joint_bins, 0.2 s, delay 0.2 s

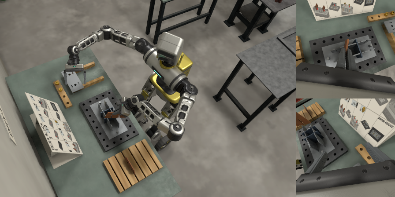R joints 53 71 -47 88 -64 63 -53, 518 -326 160, 42 65 -64, 84 -54 0, 108. L joints 99 33 -97 121 -118 63 61, 446 7 167, 51 -36 -78, -59 -81 -1, 5. Torso joints 406. Base. Camera 909 611 1658, -40 -32 -86, -76 63 12

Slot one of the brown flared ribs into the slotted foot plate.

128 128 128 128 128 128 127 250 127 89 129 103 124 152 163 0 129 128 128 128
